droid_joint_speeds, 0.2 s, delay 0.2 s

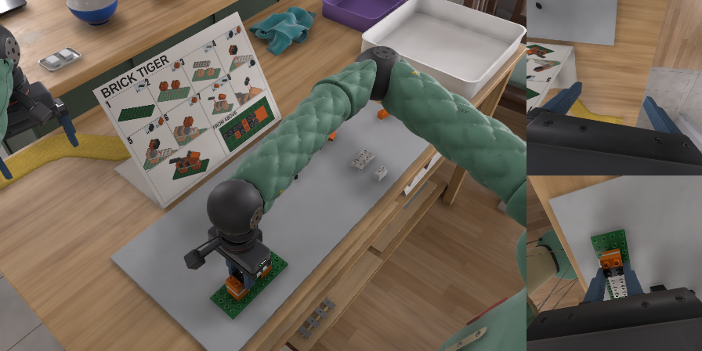R joints 92 11 -85 118 -86 94 10, 502 181 58, 0 1 -100, 99 13 0, 30. L joints 96 49 -70 89 94 -115 41, 820 367 266, 0 0 -100, 0 100 0, 110. Torso joints 465. Camera 126 427 829, 52 -42 -74, -64 -76 -2

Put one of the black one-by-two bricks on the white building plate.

[0.00, 0.00, 0.00, 0.00, 0.00, 0.00, 0.00, 0.60, 0.00, 0.00, 0.00, 0.00, 0.00, 0.00, 0.00, 0.00, 0.000]
